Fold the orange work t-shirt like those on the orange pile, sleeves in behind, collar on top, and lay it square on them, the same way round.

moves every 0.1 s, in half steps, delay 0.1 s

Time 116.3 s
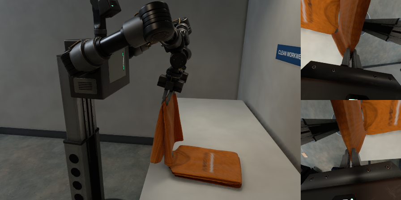C517 R512580492475597507593526473007e499492437 L526580539475597507408474529008e547493593

R503504500 L504504498500498500500
R507508498 L508508496
R511512493500502500500 L513512493500500500500
R515516491 L517516491
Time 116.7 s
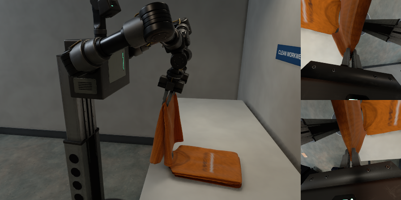C517 R513581492475597507593526473007e500492437 L527581539475597507408474528008e547494593

R519520489501502498500 L522518489500502500500
R522520492501502498500 L524518489
R526520490 L527520491
R527518491 L529520490500502500500
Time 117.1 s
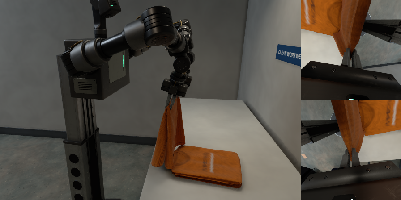C517 R517585490476597508592526471007e501495436 L532585536475596508408474529008e548496590

R529518490 L530518491
R531518489499500502500 L533518490
R533518488 L534516489
R533516490 L534518489
